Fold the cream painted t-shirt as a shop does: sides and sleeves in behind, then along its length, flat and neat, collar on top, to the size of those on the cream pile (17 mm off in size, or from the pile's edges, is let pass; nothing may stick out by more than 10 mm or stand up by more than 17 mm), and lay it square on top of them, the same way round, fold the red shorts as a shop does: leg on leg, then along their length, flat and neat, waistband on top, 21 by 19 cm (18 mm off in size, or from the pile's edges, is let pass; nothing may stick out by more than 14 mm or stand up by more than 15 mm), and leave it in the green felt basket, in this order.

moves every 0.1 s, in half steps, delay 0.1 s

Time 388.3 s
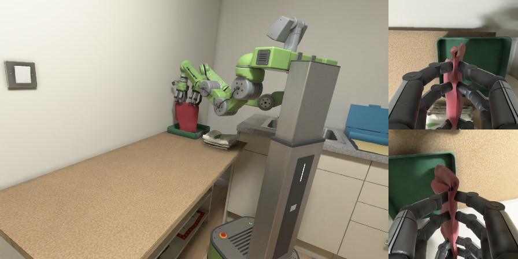C516 R505559606480597485454477414002t518489645i518507643m482509644r482490645e579535585 L479559619491599505548500588001t519511645i518494643m482493644r482511646e527525556

R493464470 L490466470
R490468466 L489470468e491492488
R490474463 L489474465
R488486462 L486486461500500500500
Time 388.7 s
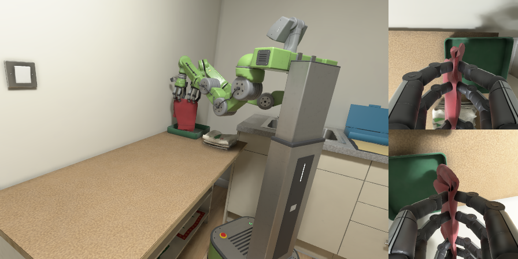C516 R501552599480597485453477414002t518489645i518507643m482509644r482490645e576529582 L476552612491599505548500588001t519511645i518494643m482493644r482511646e525521552

R486496461 L484496460
R488508462 L486510461
R489512465 L486514466
R492516474 L491516476
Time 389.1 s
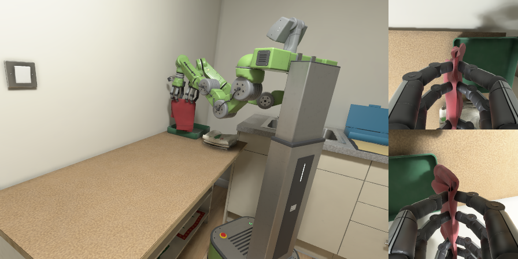C516 R498553591480597485454477414002t518489645i518507643m482509644r482490645e574530578 L472554605491599506548499588001t519511645i518494643m482493644r482511646e524522547

R498518485 L496518484
R502520492 L501520491
R503522495 L501520494
R503520495 L500520496
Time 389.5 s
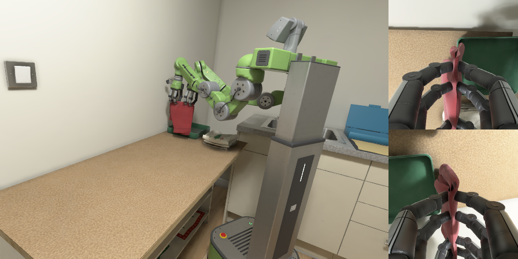C516 R497558589480597485454477414002t518489645i518507643m482509644r482490645e573534576 L471558602491599505548500588001t519511645i518494643m482493644r482511646e524526546

R503518495 L502520497
R504514498502500501500 L502516497
R505512499 L504512498
R505506499 L504508498
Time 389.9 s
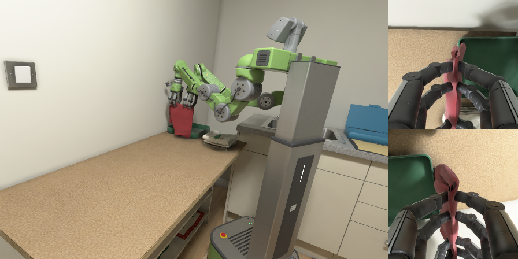C516 R496561588480597485454478414002t518489645i518507643m482509644r482490645e574536576 L471561602491599505547500588001t519511645i518494643m482493644r482511646e524529545

R505504499 L503504499
hold
hold
hold
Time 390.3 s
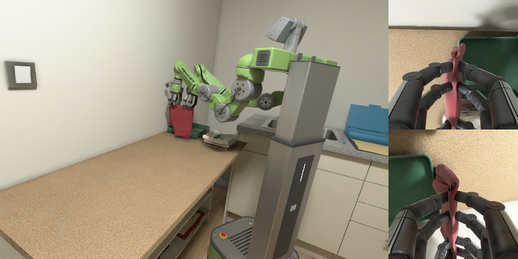C516 R496563588480597485454478414002t518489645i518507643m482509644r482490645e574538576 L471563602491599505548500588001t519511645i518494643m482493644r482511646e524530545

hold
hold
hold
hold
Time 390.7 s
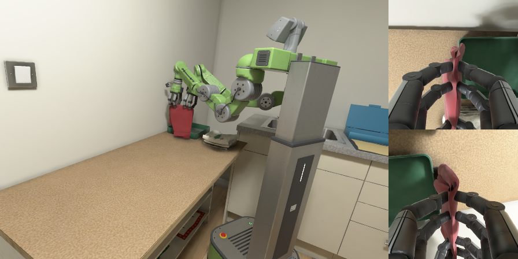C516 R496562588480597486454478414002t518489645i518507643m482509644r482490645e574538576 L471562602491599505547500588001t519511645i518494643m482493644r482511646e524530545

hold
hold
hold
hold
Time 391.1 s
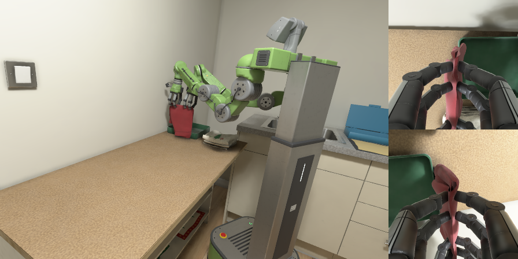C516 R496562588480597486454478414002t518489645i518507643m482509644r482490645e574538576 L471562602491599505547500588001t519511645i518494643m482493644r482511646e524530545

hold
R506498501 L504498500
R507498504 L507498504
R509500508 L509500508
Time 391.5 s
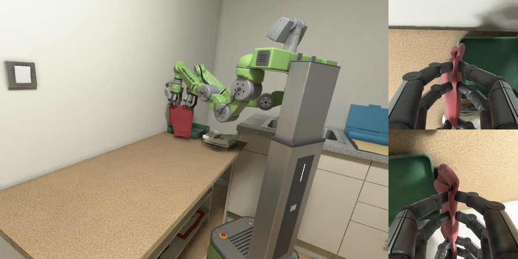C516 R496563589480597486454478414002t518489645i518507643m482509644r482490645e574538576 L471563602491599505547500588001t519511645i518494643m482493644r482511646e524530546

R512500512 L512502512
R516502517 L514502516
R518502520 L515504521
R519504526 L518504525
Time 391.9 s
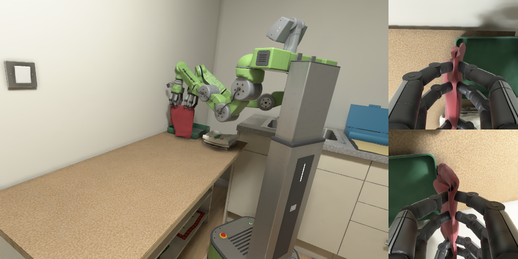C516 R498563592480597486454478414002t518489645i518507643m482509644r482490645e575539578 L473563606491599505548500588001t519511645i518494643m482493644r482511646e525530548

R520504529 L520504529
R522504530 L521504531
R522506530 L521506531499500502500
R522504532 L520504529
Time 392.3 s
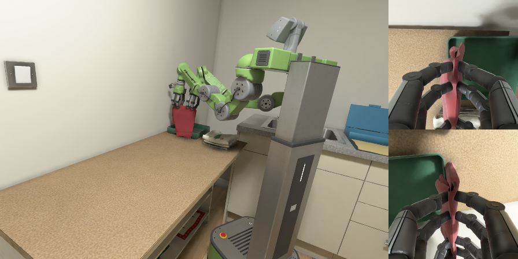C516 R502565599480597486454478414002t518489645i518507643m482509644r482490645e577540581 L477565612491599505547500588001t519511645i518494643m482493644r482511646e526531552

R522504530498500499500 L520504529499500502500
R522506530 L520506529499500502500
R520510529499500502500 L521508531
R522512530 L520510529499500502500
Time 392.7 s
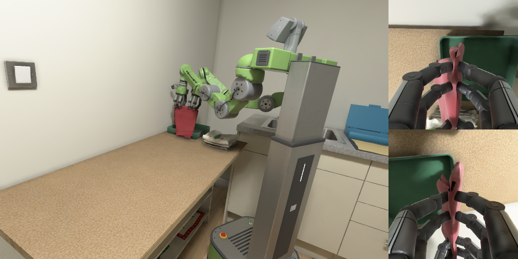C516 R505567605480597485454477414002t518489645i518507643m482509644r482490645e580542585 L480567619490599503547502588001t519511645i518494643m482493644r482511646e527531556

R522512530 L518514528
R519514526 L518514528
R519516526 L518516525499500502500
R518520525497500501500 L518518525
